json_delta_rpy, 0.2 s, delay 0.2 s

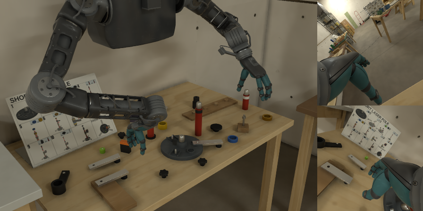R 189 -154 118, 0 0 -100, -100 4 0, 52, tips 15 13 124, 21 80 125, 4 80 125, -12 80 121. L 376 263 281, 0 0 -100, -100 0 0, 96, tips 15 12 123, 21 -106 124, 4 -106 125, -13 -107 122. Base. Camera 1102 -769 805, -71 56 -42, 63 78 -2

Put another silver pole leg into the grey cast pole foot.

{"right": {"position": {"x": -4.8, "y": -33.1, "z": -15.2}, "rotation": {"roll": 0.1, "pitch": 0.0, "yaw": 1.0}}}
